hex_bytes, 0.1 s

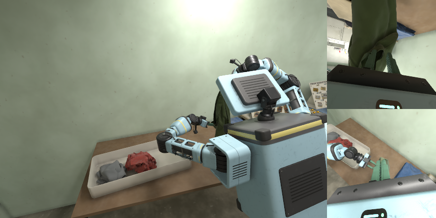R 394 309 1062, -53 66 53, 50 -26 83, 2. L 311 636 1095, 80 45 39, -44 0 90, 30. Base. Camera 906, -4 40 92, 100 9 0

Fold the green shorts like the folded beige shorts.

800800800800800800FFF800800800800800800BAC800800800
